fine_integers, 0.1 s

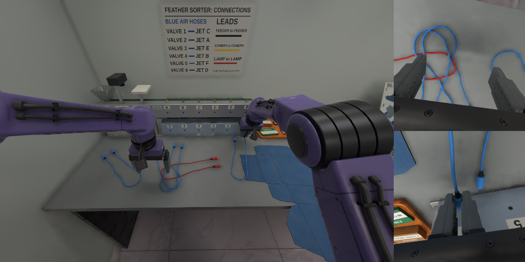R 678 -252 60, 38 0 -93, 0 100 0, 12. L 432 158 98, 0 0 -100, -1 100 0, 94. Base. Head 0 38. Camera 137 0 504, 79 0 -62, 0 -100 0
67826,-25170,5965,-51,27524,27,1245,43153,15831,9838,140,-31412,-11,9400,0,0,0,4,6647

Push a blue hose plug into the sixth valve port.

67936,-25167,5978,-43,27515,14,0,43145,15839,9843,140,-31414,-12,9400,4,0,-1,-8,6642
